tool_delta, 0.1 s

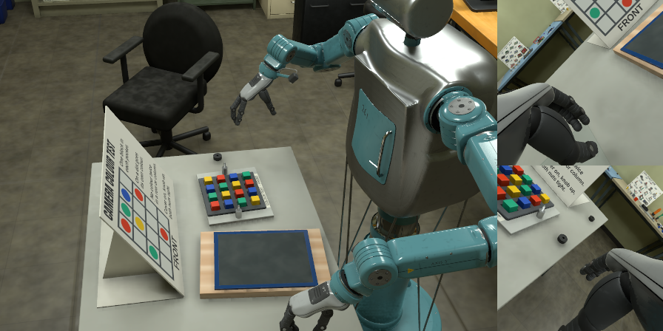R 35 946 1514, 10 99 3, -95 11 -30, 96, tips 15 -12 123, 21 106 124, 4 106 125. L 128 938 716, 0 100 0, 99 0 10, 26, tips 15 -26 124, 24 -67 125, 7 -68 125. Base. Camera 1024, 1 60 80, 100 -2 0

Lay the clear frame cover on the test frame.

R500500500t500500500 L443506500500500502499t500500500i500500500m500500500 B500500500
